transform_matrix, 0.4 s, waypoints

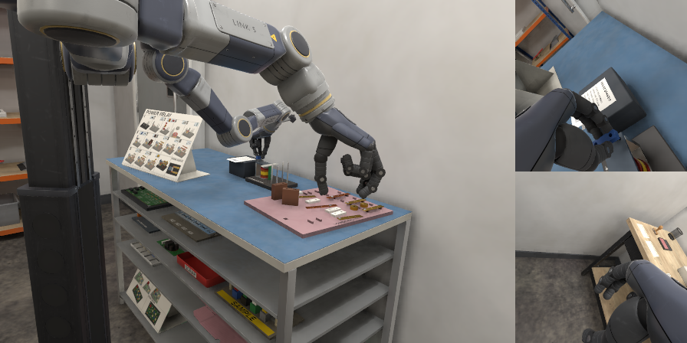R 493 -240 257, 1 0 -100, 100 0 1, 49, tips 15 14 125, 24 79 126, 6 78 125, -10 40 66, -21 40 60. L 363 694 112, -3 4 -100, 63 -78 -5, 7, tips 15 -36 124, 24 -57 125, 6 -58 125, -10 -42 56, -22 -41 51. Base. Camera 344 -817 428, 1 97 -25, 100 0 4
right matrix: 0.000 1.000 0.005 0.493 1.000 0.000 -0.004 -0.240 -0.004 0.005 -1.000 0.257; gripper: 0.049; thumb: 0.015 0.014 0.125; index: 0.024 0.079 0.126; middle: 0.006 0.078 0.125; ring: -0.010 0.040 0.066; little: -0.021 0.040 0.060
left matrix: 0.780 0.625 -0.025 0.363 0.626 -0.779 0.041 0.694 0.006 -0.048 -0.999 0.112; gripper: 0.007; thumb: 0.015 -0.036 0.124; index: 0.024 -0.057 0.125; middle: 0.006 -0.058 0.125; ring: -0.010 -0.042 0.056; little: -0.022 -0.041 0.051
base: 0.000 0.000 0.000

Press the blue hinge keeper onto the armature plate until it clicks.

right matrix: 0.000 1.000 0.005 0.493 1.000 0.000 -0.005 -0.240 -0.005 0.005 -1.000 0.257; thumb: 0.015 0.014 0.124; little: -0.022 0.040 0.059
left matrix: 0.780 0.625 -0.026 0.363 0.626 -0.779 0.041 0.695 0.006 -0.048 -0.999 0.108; gripper: 0.000; thumb: 0.017 -0.054 0.118; index: 0.022 -0.048 0.122; middle: 0.005 -0.049 0.121; little: -0.021 -0.040 0.052
